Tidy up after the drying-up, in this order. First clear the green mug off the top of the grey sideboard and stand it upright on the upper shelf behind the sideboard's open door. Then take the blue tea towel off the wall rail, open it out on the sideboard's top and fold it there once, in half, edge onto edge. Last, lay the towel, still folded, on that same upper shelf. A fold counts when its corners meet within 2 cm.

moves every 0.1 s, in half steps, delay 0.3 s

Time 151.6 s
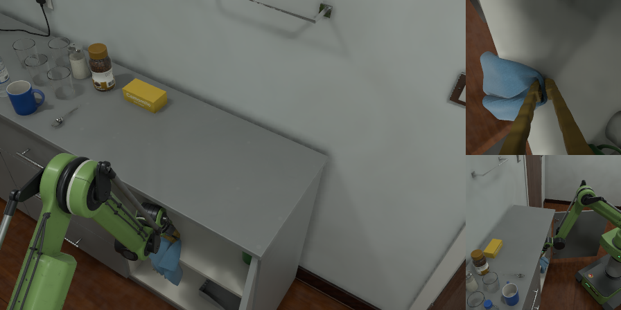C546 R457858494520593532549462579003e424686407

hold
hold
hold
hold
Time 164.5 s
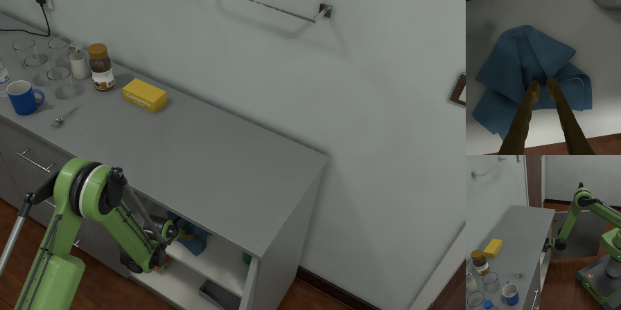C546 R468860498530583548585500448012e429692409

R482502459481500512500
R482502459481500512500
R481502458483500511500
R482502459485500510500
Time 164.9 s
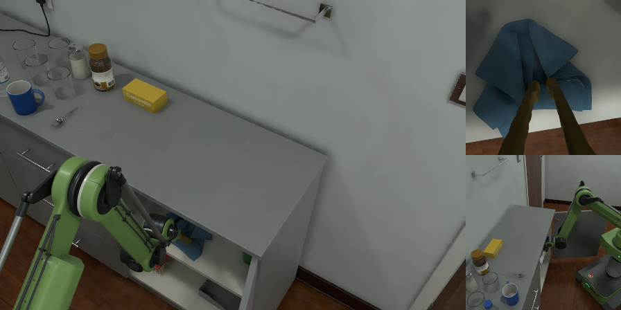C546 R466860493525588540585500447012e429689407

R485502465486500508500
R488502472490500506500
hold
R497500495
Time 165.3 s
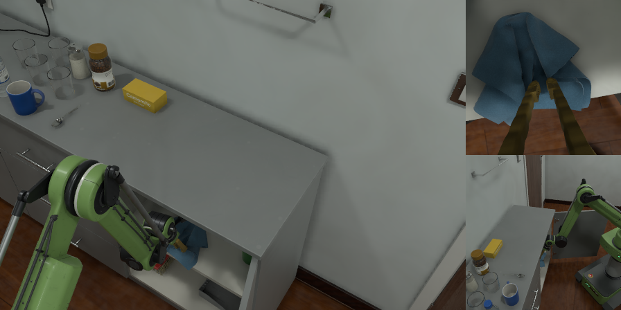C546 R462860484518594530585500447012e429686405

hold
hold
hold
hold
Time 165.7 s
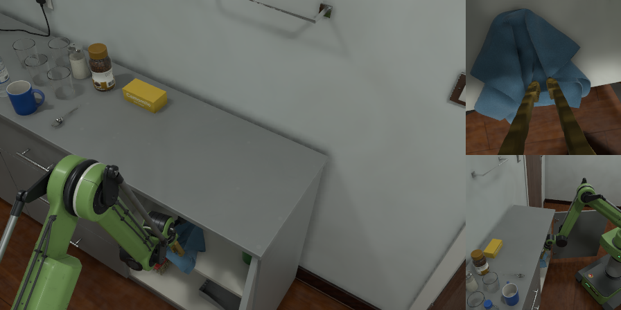C546 R460860481516595525585500447012e429685404

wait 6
R502498499500500500503
R501488502507500496500
R503474508514498492510
R498460515520498487500
R494456525524498485511
R480466543520494487500
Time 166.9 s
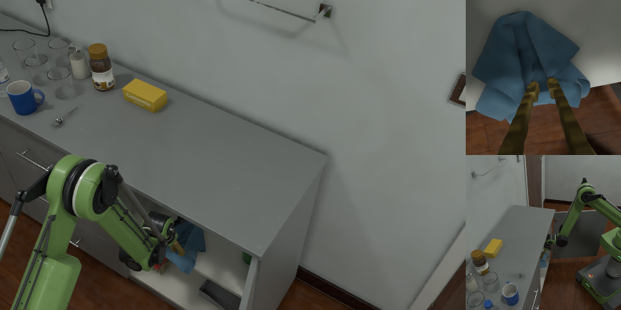C546 R460859481517594528585500447017e429684404

R470480558516490492513
R460490568513488494500
R459492566512488493500
R458498561508488495500
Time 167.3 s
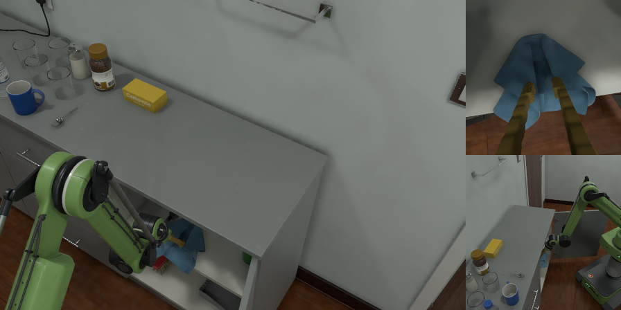C546 R458852488524588542587500450032e425680402

R459504556506488499500
R461510550503490501500
R464514544500492500500
R476522529498494501500
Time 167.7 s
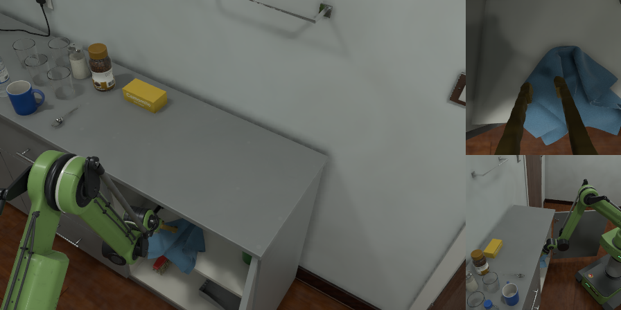C546 R449851502524584549591500458039e419683406

R488528515501496502500
R499530506
R501528502
R502516499
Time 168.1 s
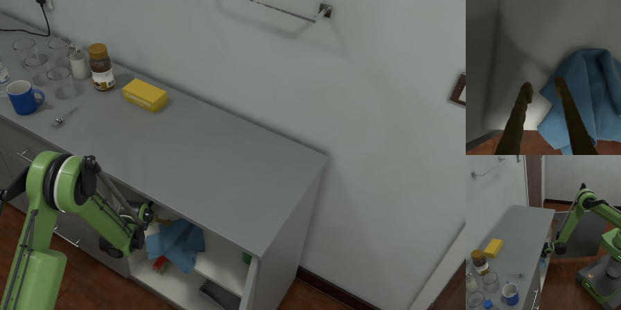C546 R443855510521584550593500462039e415688411

hold
hold
R500500500
hold
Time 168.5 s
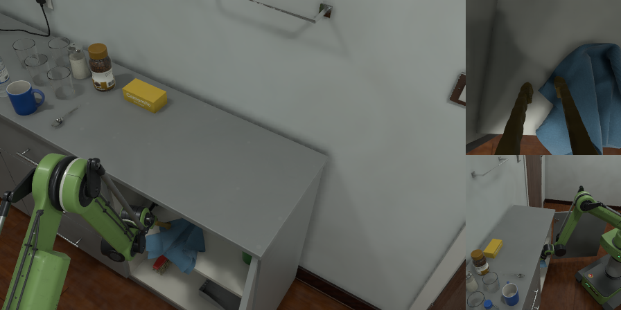C546 R442860510520584551593500463039e416692413

R500500500500500500461
hold
hold
hold
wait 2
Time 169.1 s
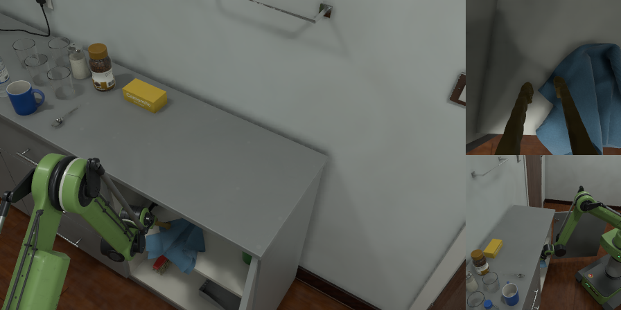C546 R442860510521584551593500463035e416692414

hold
hold
hold
hold
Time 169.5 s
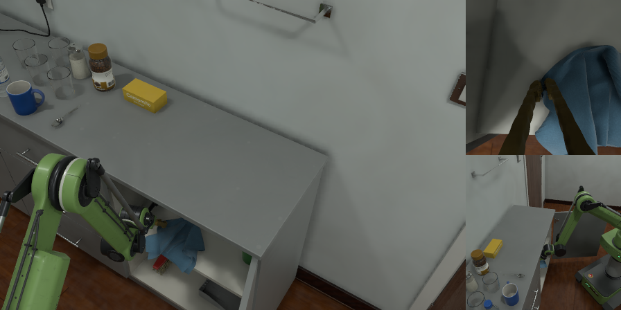C546 R442860510521584551593500463002e416692413

hold
hold
R499492510
R499482522503500501500
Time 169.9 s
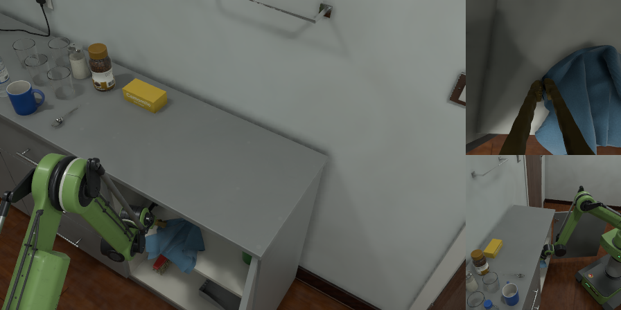C546 R442860510521584551593500463002e416692414

R499474529504500500500
R500470533508500497500
R500470538508500495500
R504474540510500496500
